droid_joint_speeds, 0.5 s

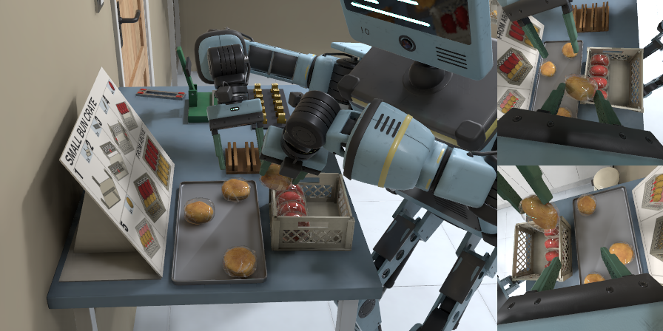R joints 137 61 -83 118 -70 71 2, 483 -186 138, 20 50 -84, 85 -52 -11, 75. L joints 140 17 -86 82 -51 74 107, 495 -61 171, -20 -54 -81, -69 67 -27, 54. Torso joints 303. Base. Camera 1172 625 756, -57 -65 -51, -76 65 1

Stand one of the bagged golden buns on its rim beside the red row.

[0.19, -0.14, -0.24, 0.02, -0.12, 0.63, 1.10, 0.32, -0.01, -0.05, 0.16, 0.14, -0.25, 0.37, -1.49, 0.53, 0.004, 0.000, 0.000, 0.000]
